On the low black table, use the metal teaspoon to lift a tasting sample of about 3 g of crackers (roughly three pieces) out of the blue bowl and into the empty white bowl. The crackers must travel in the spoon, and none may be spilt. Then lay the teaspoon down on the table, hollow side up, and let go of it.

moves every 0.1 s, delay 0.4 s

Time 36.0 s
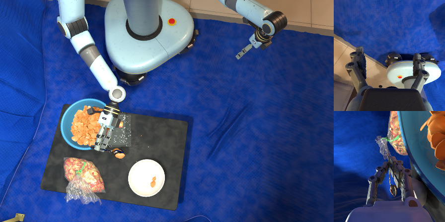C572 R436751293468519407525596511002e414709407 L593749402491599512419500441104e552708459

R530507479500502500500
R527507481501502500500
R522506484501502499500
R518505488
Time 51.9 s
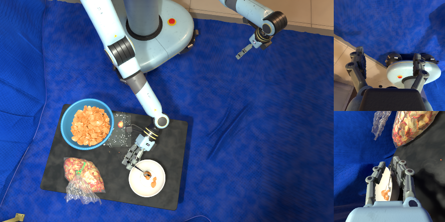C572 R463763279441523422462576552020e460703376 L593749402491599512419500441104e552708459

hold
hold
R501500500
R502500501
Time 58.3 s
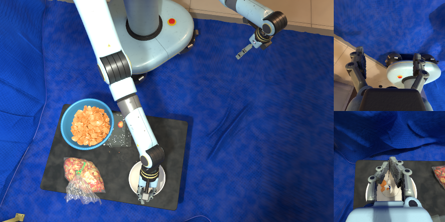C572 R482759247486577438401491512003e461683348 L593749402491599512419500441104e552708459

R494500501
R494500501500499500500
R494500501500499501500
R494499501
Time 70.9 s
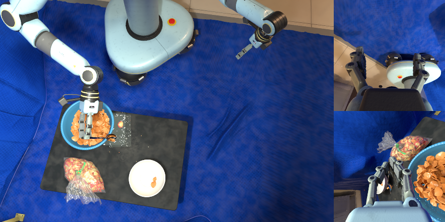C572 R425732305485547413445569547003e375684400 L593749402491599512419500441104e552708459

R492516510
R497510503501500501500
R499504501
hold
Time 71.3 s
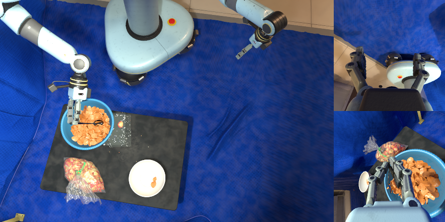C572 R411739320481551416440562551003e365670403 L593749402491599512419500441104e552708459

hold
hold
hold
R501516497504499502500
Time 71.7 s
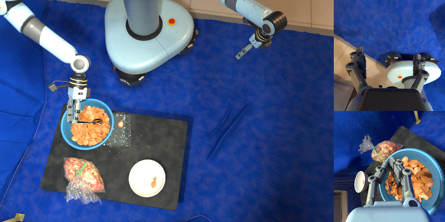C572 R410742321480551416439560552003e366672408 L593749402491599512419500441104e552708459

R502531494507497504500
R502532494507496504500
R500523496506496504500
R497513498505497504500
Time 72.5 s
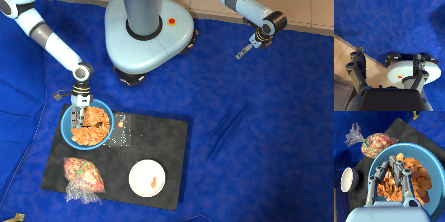C572 R410755318480558421433551554003e372680410 L593749402491599512419500441104e552708459

R477500503501499502500
R479500503
R482499503
R485493504498501500500
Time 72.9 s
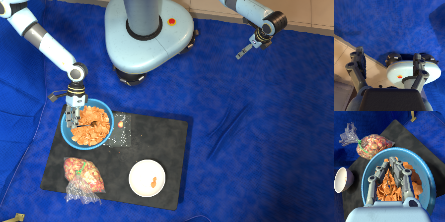C572 R404755319481559422429547553003e368676407 L593749402491599512419500441104e552708459

R488485506496502499500
R489480507494503497500
R491479508493505494500
R493484508492506490500
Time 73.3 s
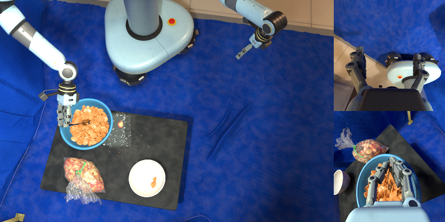C572 R396755321481560422429546553003e363667403 L593749402491599512419500441104e552708459

R494491508491508488500
R495499509490510484500
R496504509490511481500
R499507508491509481500
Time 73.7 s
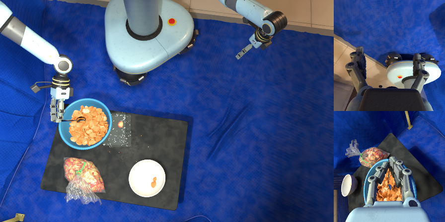C572 R392746324480554418435555552003e359656397 L593749402491599512419500441104e552708459

R502509506493507484500
R502510505494507486500
R502509504494506487500
R502506504496503491500
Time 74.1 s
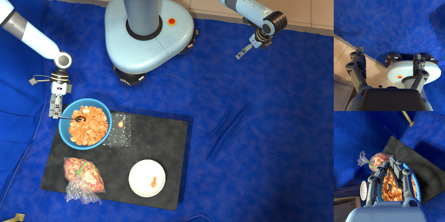C572 R390746327480547414459575551003e359657403 L593749402491599512419500441104e552708459

R501502502
hold
hold
hold
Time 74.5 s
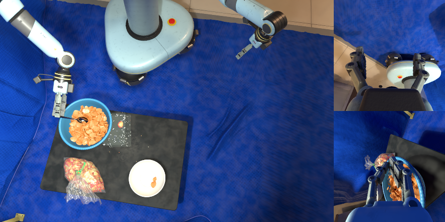C572 R391750329481543412480586546003e362665413 L593749402491599512419500441104e552708459

hold
hold
hold
hold
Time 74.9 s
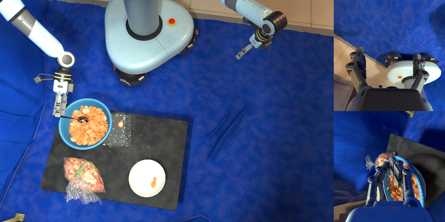C572 R391750329482543411481587546003e362665414 L593749402491599512419500441104e552708459

R504492497
R509483492500500501500
R521478481500500504500
R532477471500500506500
R540479465500501506500
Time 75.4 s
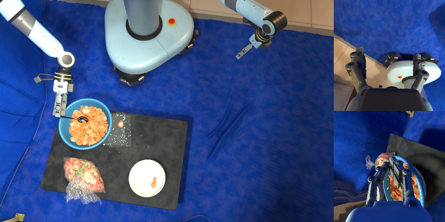C572 R391750329482543411481587546003e362665414 L593749402491599512419500441104e552708459

R542483464500500506500
R543487464499499506500
R543489463499499506500
R544491463500499506500
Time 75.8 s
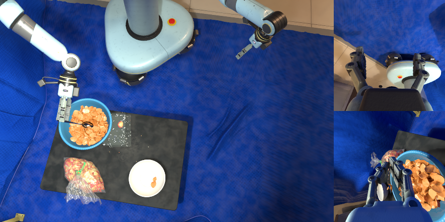C572 R401740320479542412475585546003e362665406 L593749402491599512419500441104e552708459

R544493463500499506500
R544495463500499506500
R544498463500499506500
R544500463500499506500
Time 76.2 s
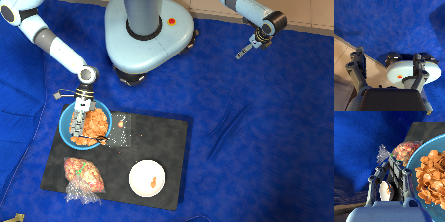C572 R419735304475540412468583546003e374683404 L593749402491599512419500441104e552708459

R544503463500499507500
R544507463500499507500
R542513464500499506500
R536523470500499505500
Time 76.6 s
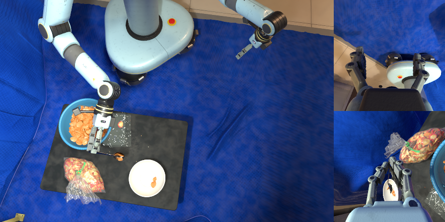C572 R437733288472538412460579546003e398701399 L593749402491599512419500441104e552708459

R529530477501499506500
R520525480506495514500
R513514480510492522500
R509508482511491524500
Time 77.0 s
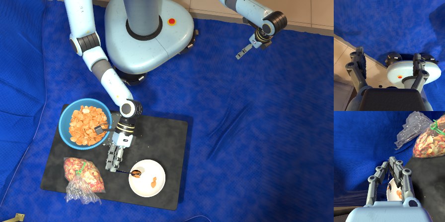C572 R455737272469535412452575546003e425709389 L593749402491599512419500441104e552708459

R509508485511491522500
R509509487509492518500
R509508488507494515500
R508507490506495514500
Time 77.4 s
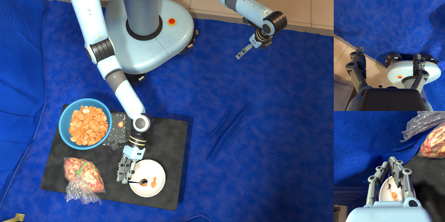C572 R463745262467535412433557548003e440707380 L593749402491599512419500441104e552708459

R507506492506495512500
R506505494505496509500
R504504495503497506500
R502502497502498504500
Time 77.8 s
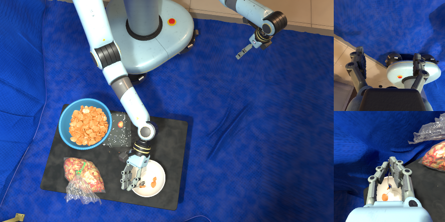C572 R467748256466537413417531546003e447703372 L593749402491599512419500441104e552708459

hold
R500499500
hold
hold
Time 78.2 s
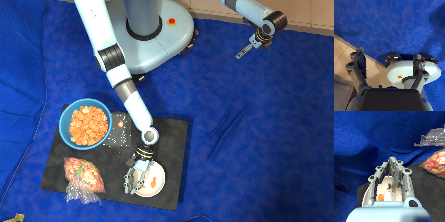C572 R469750254466538414411517543003e451701368 L593749402491599512419500441104e552708459

hold
hold
R498500498
R495500497500500499500
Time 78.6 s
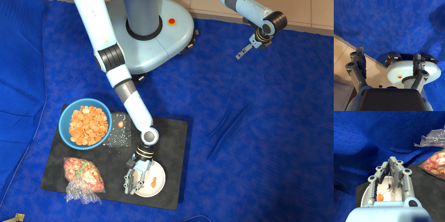C572 R469750254466539414411516542003e452700368 L593749402491599512419500441104e552708459

R494500496
R494500497499499498500
R495500498
R495501500499499499500
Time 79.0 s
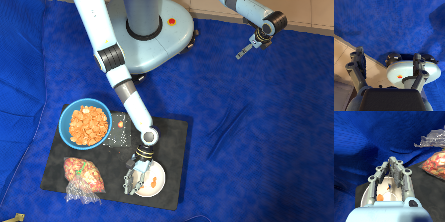C572 R468750253466538414411517542003e451700368 L593749402491599512419500441104e552708459

R497501500
hold
hold
hold
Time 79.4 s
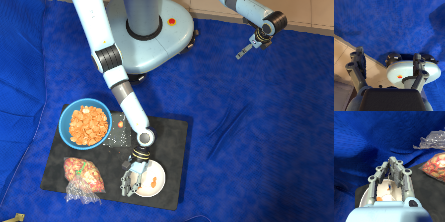C572 R466750252468539413411519541003e449700367 L593749402491599512419500441104e552708459

hold
hold
R499500500
hold
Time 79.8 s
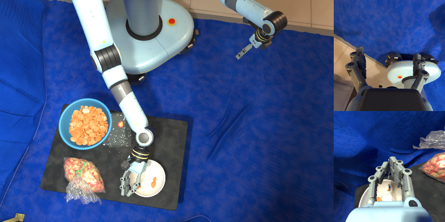C572 R465750252469539413411519541003e448701368 L593749402491599512419500441104e552708459

hold
hold
hold
hold
hold
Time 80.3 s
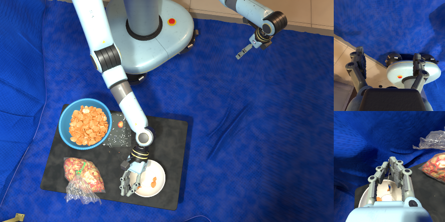C572 R465750252469539413411520541003e448701368 L593749402491599512419500441104e552708459

hold
R497500503498500499500
R494500506497500497500
R492501508495500496500
R492501510494501496500
R492501512493501497500
R492501512493501497500
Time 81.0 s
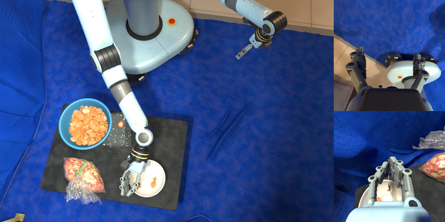C572 R465750253469538413411520541003e448701368 L593749402491599512419500441104e552708459

R493502512494500497500
R495501512494500498500
R498500511494501499500
R501501509496501499500
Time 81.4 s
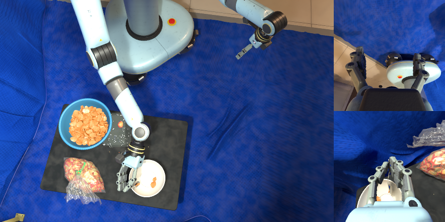C572 R462750257470533410413529539003e443704373 L593749402491599512419500441104e552708459

R504501506499501496500
R506500504501501494500
R508500502501502493500
R508500502501502493500
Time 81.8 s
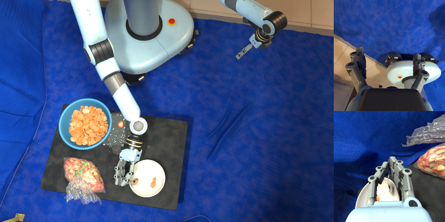C572 R460750262471526408414536537003e440707379 L593749402491599512419500441104e552708459

R508500502502501493500
R507500503502501493500
R505500502501501495500
hold
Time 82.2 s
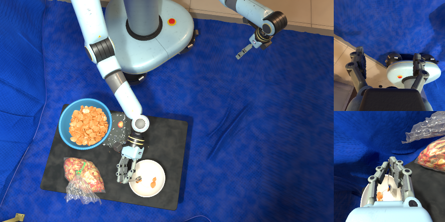C572 R462750263471528408418542539003e441707380 L593749402491599512419500441104e552708459

hold
hold
hold
hold
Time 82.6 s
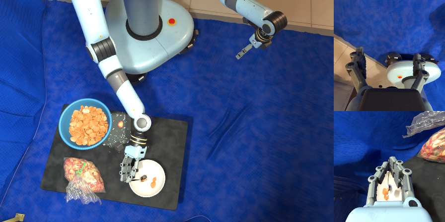C572 R465750264472533410423548541003e441707381 L593749402491599512419500441104e552708459

R500500493501496504500
R499500487503493508500
R499499484503491510500
R501499485503491510500
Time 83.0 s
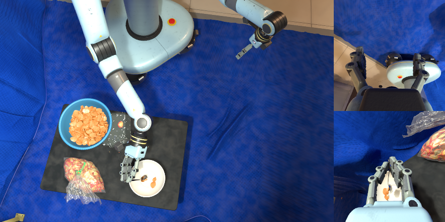C572 R465750264472533410423549541003e441707381 L593749402491599512419500441104e552708459

R501500485503491510500
R500501486503492509500
R496500491
R493499497500501501500
